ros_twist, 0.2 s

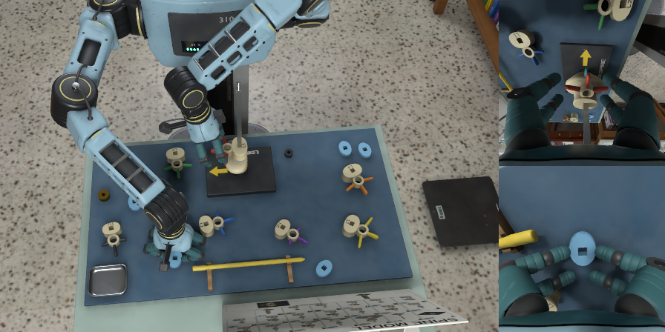R 575 -113 1, 0 0 -100, -21 -98 0, 27, tips 19 -21 109, 19 23 109, -19 17 107, -19 -16 107. L 384 -12 148, -1 21 -98, -100 -5 0, 57, tips 19 37 131, 19 -37 131, -19 -37 131, -19 37 131. Base. Camera 1106 1 1219, -53 5 -85, 8 100 1

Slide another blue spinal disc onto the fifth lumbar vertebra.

right_twist: {linear: {x: 0.000, y: 0.000, z: 0.000}, angular: {x: 0.00, y: 0.00, z: 0.00}}
right_gripper: {position: 0.013}
right_thumb: {thumb_x: 0.000, thumb_y: 0.000, thumb_z: 0.000}
right_index: {index_x: 0.000, index_y: 0.000, index_z: 0.000}
right_middle: {middle_x: 0.000, middle_y: 0.000, middle_z: 0.000}
right_ring: {ring_x: 0.000, ring_y: 0.000, ring_z: 0.000}
left_twist: {linear: {x: 0.134, y: 0.090, z: 0.044}, angular: {x: 0.00, y: 0.00, z: 1.01}}
left_gripper: {position: 0.057}
left_thumb: {thumb_x: 0.000, thumb_y: 0.000, thumb_z: 0.000}
left_index: {index_x: 0.000, index_y: 0.000, index_z: 0.000}
left_middle: {middle_x: 0.000, middle_y: 0.000, middle_z: 0.000}
left_ring: {ring_x: 0.000, ring_y: 0.000, ring_z: 0.000}
cmd_vel: {linear: {x: 0.000, y: 0.000}, angular: {z: 0.00}}
